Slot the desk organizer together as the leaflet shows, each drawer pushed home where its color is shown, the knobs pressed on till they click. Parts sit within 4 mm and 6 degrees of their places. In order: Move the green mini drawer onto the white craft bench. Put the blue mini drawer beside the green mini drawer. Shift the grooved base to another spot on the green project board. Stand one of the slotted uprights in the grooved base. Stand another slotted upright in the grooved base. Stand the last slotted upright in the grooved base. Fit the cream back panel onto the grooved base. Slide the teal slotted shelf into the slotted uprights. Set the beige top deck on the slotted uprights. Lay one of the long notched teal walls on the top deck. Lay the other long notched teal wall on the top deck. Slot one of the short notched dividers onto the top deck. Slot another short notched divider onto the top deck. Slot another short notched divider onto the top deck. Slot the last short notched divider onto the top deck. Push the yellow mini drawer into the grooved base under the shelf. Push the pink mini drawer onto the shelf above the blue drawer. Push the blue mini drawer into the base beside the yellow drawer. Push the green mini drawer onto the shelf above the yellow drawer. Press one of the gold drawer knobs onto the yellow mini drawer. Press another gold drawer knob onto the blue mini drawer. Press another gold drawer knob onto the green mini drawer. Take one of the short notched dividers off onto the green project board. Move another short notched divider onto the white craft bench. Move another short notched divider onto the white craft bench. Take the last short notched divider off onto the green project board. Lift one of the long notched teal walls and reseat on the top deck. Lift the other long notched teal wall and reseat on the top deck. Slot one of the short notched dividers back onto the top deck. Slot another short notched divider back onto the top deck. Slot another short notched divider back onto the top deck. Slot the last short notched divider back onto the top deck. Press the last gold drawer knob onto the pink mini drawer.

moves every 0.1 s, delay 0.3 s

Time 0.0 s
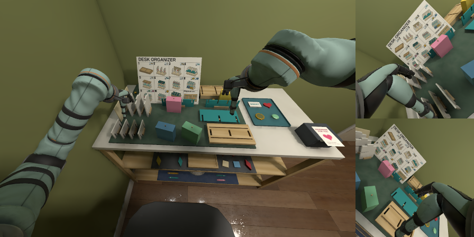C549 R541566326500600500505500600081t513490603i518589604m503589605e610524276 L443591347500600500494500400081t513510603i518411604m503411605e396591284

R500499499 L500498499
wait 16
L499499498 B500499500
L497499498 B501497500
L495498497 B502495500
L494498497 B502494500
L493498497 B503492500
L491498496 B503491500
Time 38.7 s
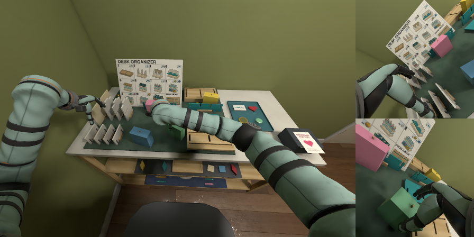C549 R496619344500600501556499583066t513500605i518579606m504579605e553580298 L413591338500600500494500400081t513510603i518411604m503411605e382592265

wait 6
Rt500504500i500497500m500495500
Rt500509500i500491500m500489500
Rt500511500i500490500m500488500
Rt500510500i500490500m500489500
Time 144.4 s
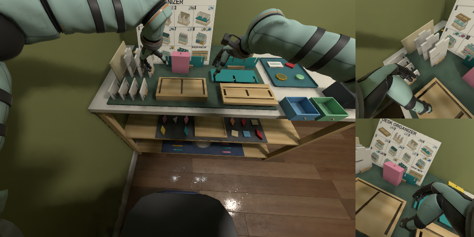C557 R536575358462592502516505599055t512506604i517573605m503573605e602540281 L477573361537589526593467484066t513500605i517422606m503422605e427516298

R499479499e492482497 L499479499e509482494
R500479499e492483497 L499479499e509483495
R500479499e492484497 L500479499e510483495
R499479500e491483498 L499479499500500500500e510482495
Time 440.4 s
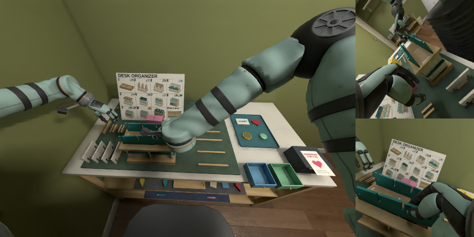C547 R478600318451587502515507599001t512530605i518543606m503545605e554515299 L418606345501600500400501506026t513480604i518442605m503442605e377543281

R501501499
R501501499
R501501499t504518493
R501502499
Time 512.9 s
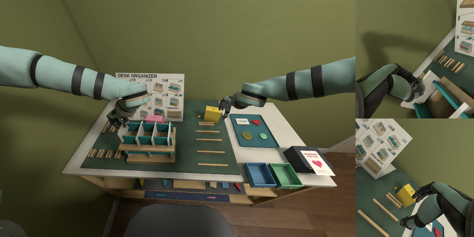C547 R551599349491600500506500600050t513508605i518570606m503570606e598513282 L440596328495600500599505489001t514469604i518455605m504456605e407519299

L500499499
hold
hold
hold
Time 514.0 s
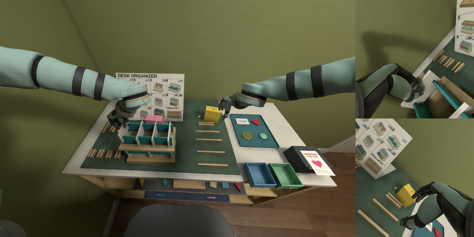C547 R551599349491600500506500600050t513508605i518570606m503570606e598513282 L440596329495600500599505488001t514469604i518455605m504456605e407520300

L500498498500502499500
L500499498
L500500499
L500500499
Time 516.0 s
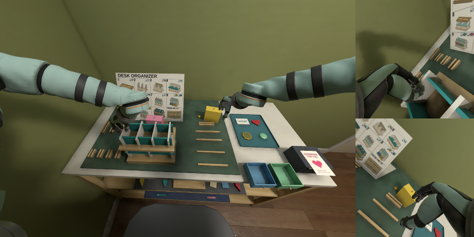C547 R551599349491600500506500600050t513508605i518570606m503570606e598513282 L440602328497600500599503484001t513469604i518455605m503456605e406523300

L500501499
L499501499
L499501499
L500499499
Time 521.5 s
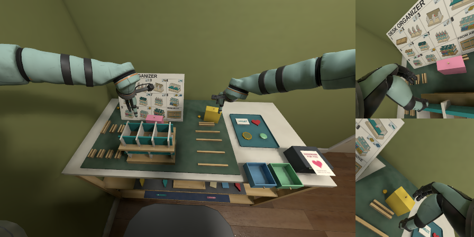C547 R553606368496600501517500599060t512503605i518575606m503576605e588520293 L449593348503597477551479417050t512492604i518429605m503430605e402520297

R501506512501502499500 L512513514497514497500t500504500i500496500m500496500
R502507512501503499500t500499500i500501500m500501500 L512513513497514497500t500502500i500499500m500498500
R502507512501503499500 L512513513497514497500t500505500i500496500m500496500
R502507511500502499500t500499500 L511514514498514497500t500502500i500498500m500498500
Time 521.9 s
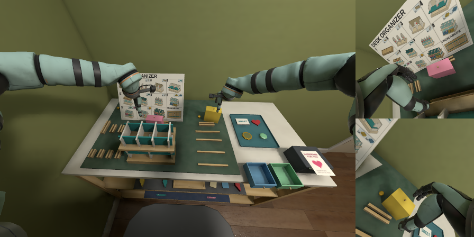C547 R554609373497600500520501598063t512502605i518577606m503577605e585524296 L454599354502596471531472409057t512495604i518426605m503426605e404525300

R502508511500502499500 L511517515498514497500t500504500i500496500m500496500
R501509510 L511520516497513497500t500502500i500498500m500498500
R501509509501502499500 L510523517498511497500t500503500i500497500m500497500
R500509507 L509525517499510498500
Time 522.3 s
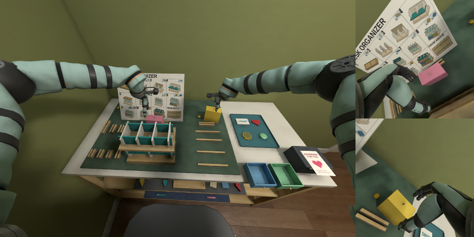C547 R555613379499600500524500597065t512501605i518578606m503578605e581530299 L459606361499594466510466406064t512499604i518422605m503422605e408532304

R500508505501501500500 L508524515499508499500i500499500m500499500
R500507503500501500500 L507521512499506499500
R501504502 L505514508500504499500
R501502500 L503508504500503499500
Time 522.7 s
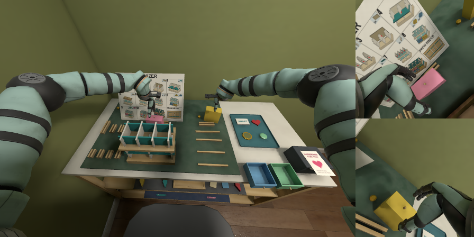C547 R555618383500600500526500596065t512501605i518578606m503578605e577535301 L463616368496593462493462408070t512502604i518419605m503419605e416542308

L501503501
R500499498
L500499498
hold
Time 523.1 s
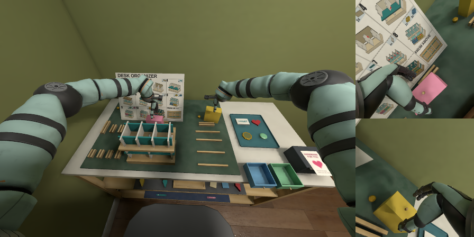C547 R556620384500600500527500596065t512501605i518578606m503578605e576538302 L465623372495592461486461409070t512502604i518419605m503419605e421549310

R500499499
R500504499501501500500
R500509498
R500512498
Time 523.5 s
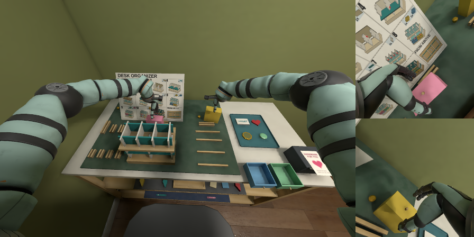C547 R556620384500600500527500596065t512501605i518578606m503578605e576539302 L465623372495592461486461409070t512502604i518419605m503419605e422549310

R501513498500500499500
R501512498
R500508498
R500504498
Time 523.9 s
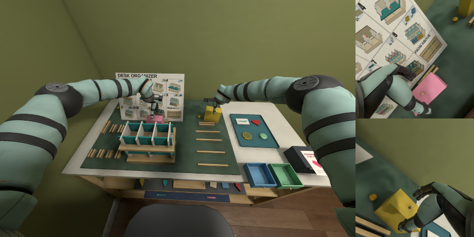C547 R556625384500600501528499596065t512501605i518578606m503578605e575541303 L465623372495592462486461409070t512502604i518419605m503419605e422549310

hold
hold
Rt500501500m500497500
Rt500506500i500494500m500492500
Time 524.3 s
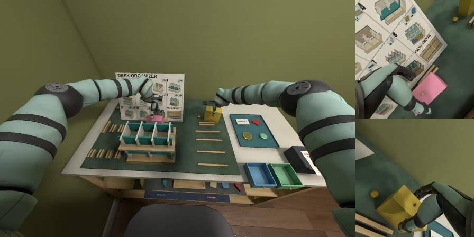C547 R556629384500600501528499596065t512501605i518578606m503578605e574545303 L465623372495592462486461409070t512502604i518419605m503419605e422549310

Rt500510500i500491500m500488500
Rt500510500i500491500m500489500
Rt500509500i500491500m500495500
Rt500499500i500500499
Rt501505499i500497499m500496499
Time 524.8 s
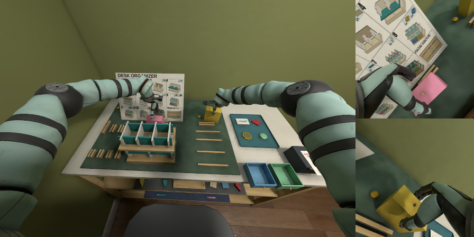C547 R556629384500600501528499596050t512507605i518571606m503569606e574545303 L465623372495592462486461409070t512502604i518419605m503419605e422549310

Rt501510498i500494499m500494499
Rt501514498i500491499m500494499
Rt500510498m500495499
Rt500508499i500493499m500495499
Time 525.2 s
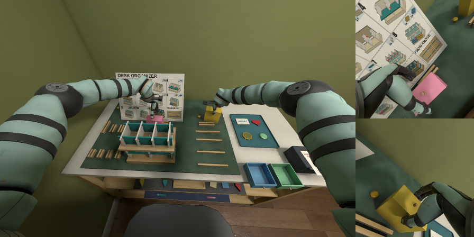C547 R556629384500600501528499596039t513513605i518566605m503563605e574545303 L465623372495592462486461409070t512502604i518419605m503419605e422549310

Rt500506499i500495499
R500496498m500497500
R499495498
R499495498t501506499i500495500m500495500
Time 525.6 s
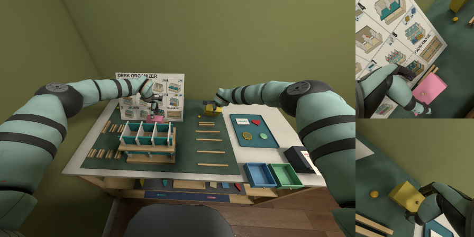C547 R556629384500600501528499596022t513523603i518558604m503557604e574545303 L465623372495592461486461409070t512502604i518419605m503419605e422549310

R500495498t501507499i500494500
R500494499m500495499
R499493499t500508498i499494499m500496500
R499492498t501509498m500496500
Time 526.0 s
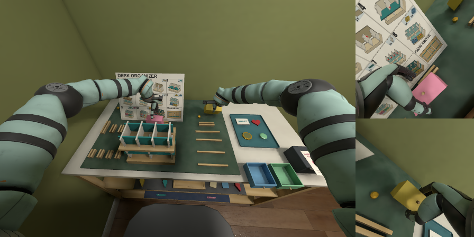C547 R556628384501600501528499596015t513526603i518554604m503553604e574544303 L465623372495592462486461409070t512502604i518419605m503419605e422549310

R500491498t501510498
R500491498t501510497i500496499m501497499
R500490498t501511497
R500489498m500497499
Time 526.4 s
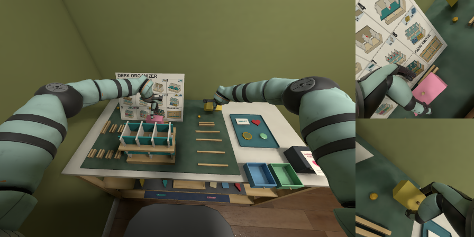C547 R555625385501600501528499596011t513526603i517551604m503548604e574543303 L465623372495592461486461409070t512502604i518419605m503419605e422549310

R500489497
R500490498
R500491499
R500493498
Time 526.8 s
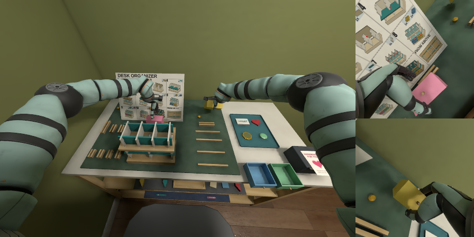C547 R555621384500600501528499596010t513526604i517550604m504548604e575540303 L465623372495592461486461409070t512502604i518419605m503419605e422549310

hold
hold
R500498499
hold
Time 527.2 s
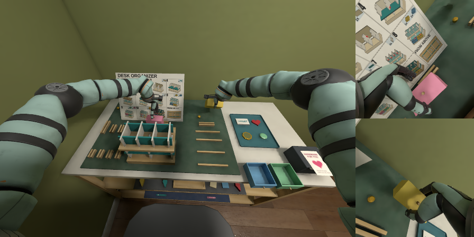C547 R556619384500600501528499596010t513526604i517550604m503548604e576538302 L465623372495592462486461409070t512502604i518419605m503419605e422549310

R500498498i500498500m500496499
hold
hold
hold
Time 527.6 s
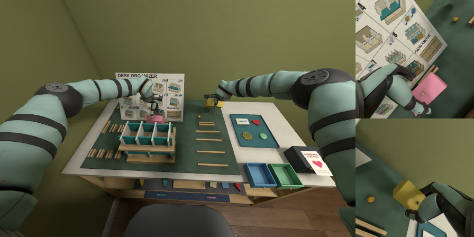C547 R556619385500600501528499596010t513526604i517550604m503548604e576538302 L465623372495592461486461409070t512502604i518419605m503419605e422549310

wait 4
L500504496
L499510493
R499498498 L499513492
Rm501496498 L499514493
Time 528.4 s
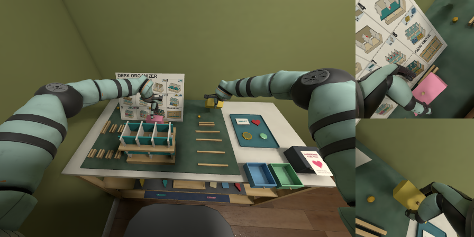C547 R556619384500600501528499596011t513526604i517551604m503548604e576538302 L465623372495592462486461409070t512502604i518419605m503419605e422549310

R500498498 L499513493
L500509493t501495500i500502500m500503500
L500504494t501493500i500504500m500505500
L499500495t500491500i500507500m500507500
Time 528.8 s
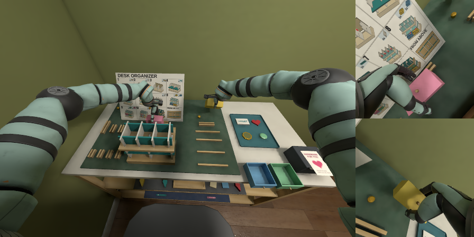C547 R555619384500600501528499596011t513526604i517551604m503548604e576537302 L465629370495592461487461409070t512502604i518419605m503419605e421552310

L499498496i500511500m500510500
L500497496t500492500i500511500m500507500
L500497496i500511500m500509500
L500497496t500495500i500505500m500505500
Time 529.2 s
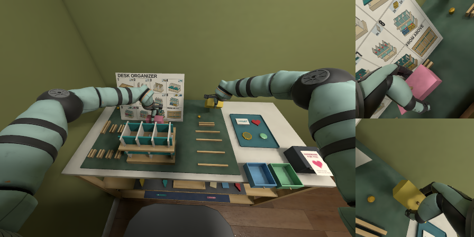C547 R556619384500600501528499596011t513526604i517551604m504547604e576537302 L464632368495592462486461409060t513496604i518423605m503424605e419553310

Lt500496500i500504500m500505500
Lt500496500m500503500
Lt500496500i500504500m500505500
L500498498t500496500
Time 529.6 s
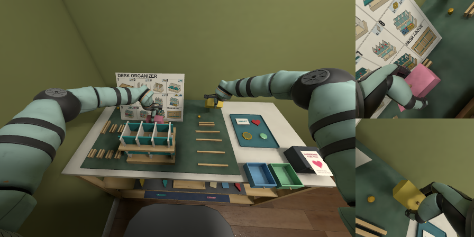C547 R556619384500600501528499596011t513526604i517551604m504547604e576537302 L464631367495592462486461409041t513489604i518436606m503434605e418552310

Lt500496500
Lt500499500i500502500
Ri500498500m500495498 Lt500494499i500505499m500502499
Lt500501500i500501500m500501500
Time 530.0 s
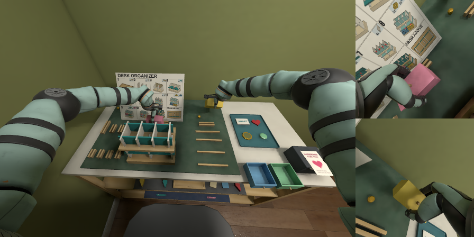C547 R556619384500600501528499596011t513526604i517551604m504547604e576537302 L464631366495592461486461409033t513485604i518439606m503438605e418552310

Lt500496500i500503500m500502500
L499497498t500500501i500499500
L500496497t500499500i500502500
L500495497t500494499i500505499m500502500
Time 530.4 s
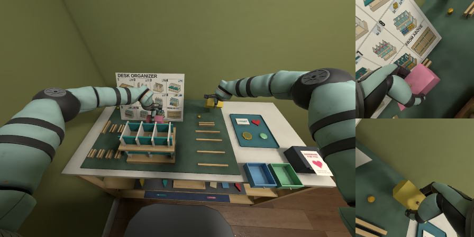C547 R556619384500600501528499596011t513526604i517551605m504547604e576537302 L464631366495592462486461409026t513481604i518443605m503441605e418552309

L500493497t501489497i500509498m500504499
L500492496t501487497i500509498m500504499
L500492495t501488497m500504499
L500491494
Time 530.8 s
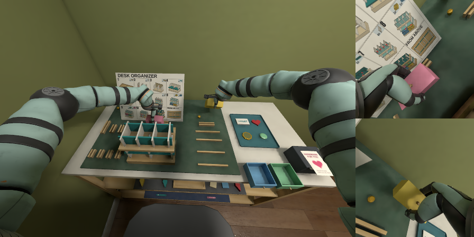C547 R556619384500600501528499596011t513526604i517552605m504547604e576537302 L464630366495592462486461409021t513478604i518446605m503443605e418551309

L500489495
L500489495
L500489496t501492498i499505499m500503500
L500490496
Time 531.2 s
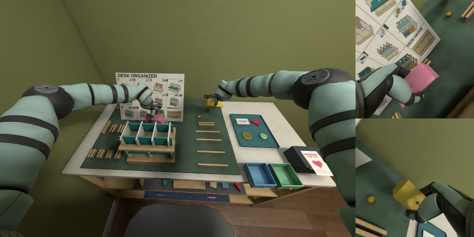C547 R556619384500600501528499596011t513526604i517552605m504547604e576537302 L464627364495592462486461409013t513475603i518450604m503447604e416549309

L500491496t501492498m500503499
Li500504499
L500497498
hold
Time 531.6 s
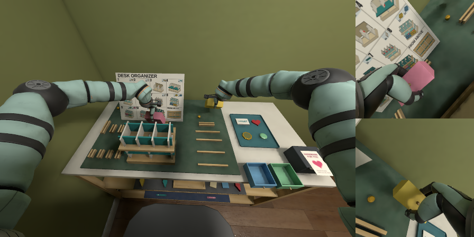C547 R556619384500600501528499596011t513526604i517552605m504547604e576537302 L464623363495592462487461409010t513473603i517452604m503448604e414546308

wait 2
R501496497 L499495498501500501500
R502493496501500500500 L498492498502500500500
R504489495502499500500 L496486497504499500500
R507485494503499500500 L495480495505499500500
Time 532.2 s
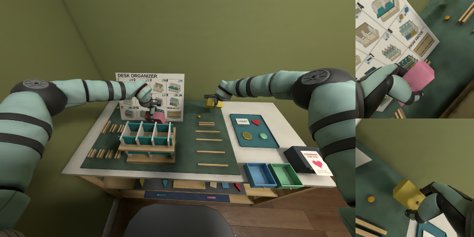C547 R556619384500600501528499596011t513526604i517552605m504547604e576537302 L464623363495592461486461409010t513473603i517452604m503449604e414545308

R510482492503499500500 L493475494507499499500
R511481490503499500500 L490471494508499499500
R512483488503498500500 L487469494508499500500
R512485487503498500500 L486469494508498500500
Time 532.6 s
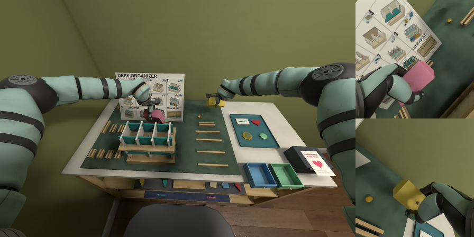C547 R557615383501600503527497596011t513526604i517552605m504547604e579533300 L463617362495594466487466407010t513473603i517452604m503449604e411541306

R512487488502499500500e518494490 L485469495508498499500
R512489488502499500500e518496490 L483469495508499499500
R512490488503498500500e516495490 L483469496508499500500e482490484
R511490487503498500500 L484470495507498500500
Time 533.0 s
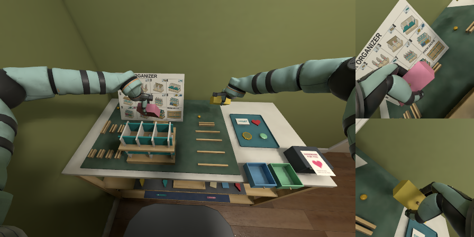C547 R562608379501600508525492597011t513526604i517552605m504547604e586527296 L457605360497598479489479403010t513473603i517452604m503449604e402533301

R511491487502499500500 L483470496507499500500
R512489487502499500500 L483469497508499499500
R512490487502499500500 L484470496508498499500
R511490488502499500500 L485471495507499500500
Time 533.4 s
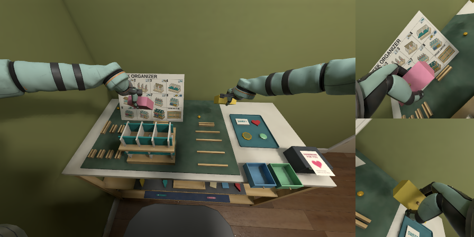C547 R567604374500599512522488597011t513526604i517552605m504547604e593524291 L450592360498600491491491401010t513473603i517452604m503449604e393527293

R510491490502499500500 L487476495506499500500
R508493492502499500500 L490481497505499500500
R505495494 L493486498503499500500
R503496496 L496491499502500500500
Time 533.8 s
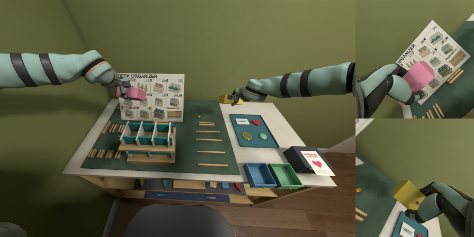C547 R572600369500599516521485597011t513526604i517552605m504547604e600521285 L443579359499600503493503400010t513473603i517452604m503449604e386523285

L498495499
Lt500491498i500503500m500503499
hold
hold
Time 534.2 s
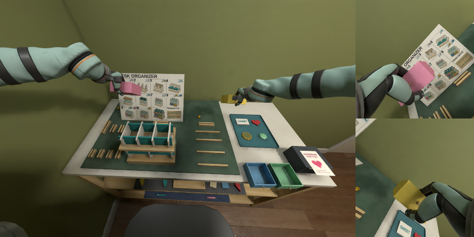C547 R575599367500598517520483596011t513526604i517552605m504547604e603520282 L439574359500600509494509401010t513473603i517452604m503449604e383522281

R500499496499502502500
R500500494497505504500
R499501493494508507500
R497503492491510509500
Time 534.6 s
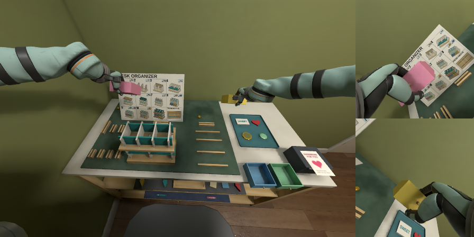C547 R575598367500598517520483597011t513526604i517552605m504547604e603520282 L439573359500600509494509401010t512473604i518452605m503449604e383522281

R497504490488513511500
R496505488486516513500 L500498499
R494506486483519515500
R493507484480521517500
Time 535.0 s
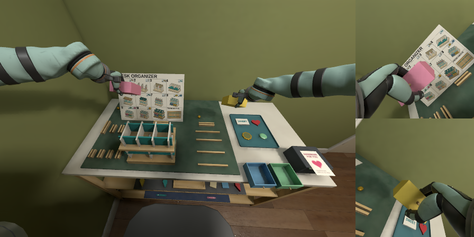C547 R574600364492599509532494595011t513526604i517552605m504547604e602520283 L439573359500600509494509401010t512474604i518452605m503449604e383522281

R491505482478521517500
R490503481477521517500
R489502481476522517500
R488501481476521516500
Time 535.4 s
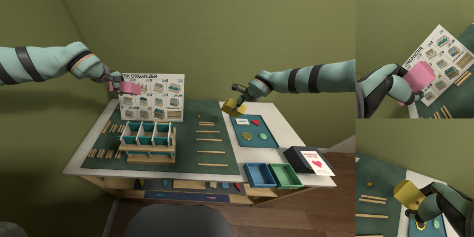C547 R571603358469594490555527579010t513526604i517551605m504546603e602521284 L439573359500600509494509401010t512474604i518452605m503449604e383522281

R487499482475520516500
R486498483474520516500t500510497i500497499m500498499
R485496483473520515500
R485495484473520515500
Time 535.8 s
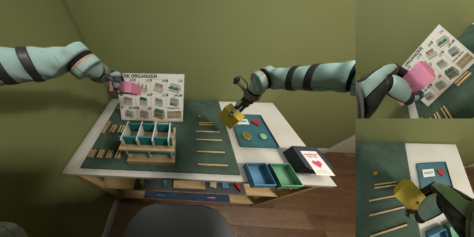C547 R566604351443579476563561548010t513526604i517551605m504546603e601526286 L439573359500600509494509401010t512474604i518452605m503449604e383522281

R486493485473519515500t500511497i500496500m500496499
R486492485472518515500
R486490487471518516500
R486489489471517516500
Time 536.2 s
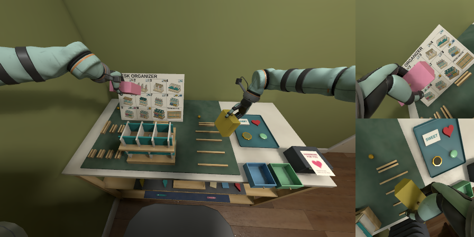C547 R557602343416547472550586494009t513527604i517550604m504546603e600532289 L439573359500600509494509401010t512474604i518452605m503449604e383522281

R487488491471517515500e498517504
R488487493471516515500e500517502
R489486495471516516500e503518500
R490486496471516517500e505518498
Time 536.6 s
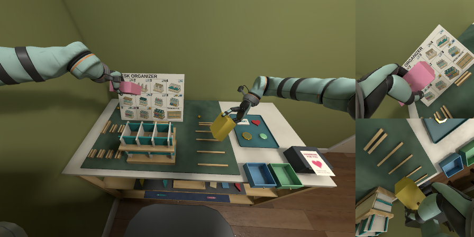C547 R550597339402515484521582447008t513526604i518549605m504545604e600540291 L439573359500600509494509401010t512474604i518452605m503449604e383522281

R491486499471516517500e506516496 Lt502490497m500503498
R492487500471515517500e506515496
R494488502471515517500e507514495
R496488504471515518500e508511493
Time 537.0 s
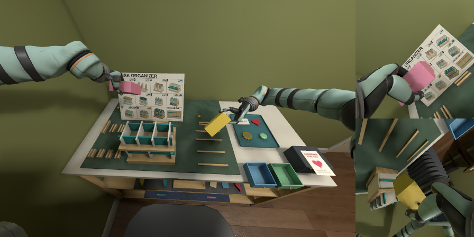C547 R545591338401488509486552416007t513527604i518549605m504544603e602546290 L439573358500600509494509401010t512474604i518452605m503449604e383522281

R497489506471515518500e507509494
R498491507472515518500e507507494
R500493509472516518500
R502496509472516518500
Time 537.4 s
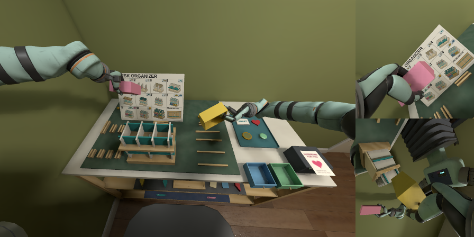C547 R542585341412473540457505410007t512527604i518549605m504544603e606550287 L439573358500600509494509401010t513473604i518452605m503450603e383522281

R504497510473516518500
R505499510473517518500t502511497i500498499m500499499e504501495
R506502510473517518500e503500496
R507504510474517518500e503501497
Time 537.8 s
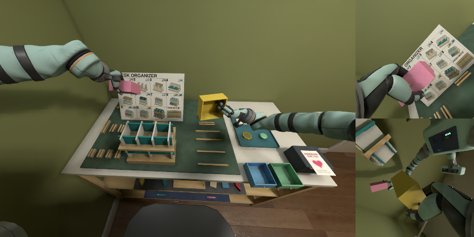C547 R543582347433475570443455431007t512527604i518549605m504544603e609552284 L439573358500600509494509401010t513473604i518452605m503450603e383521281

R507508509474518518500e503502498
R508510508474519517500e502501499
R509511507474519516500t503509497i500497499e500499500
R510513506474519516500e498499501
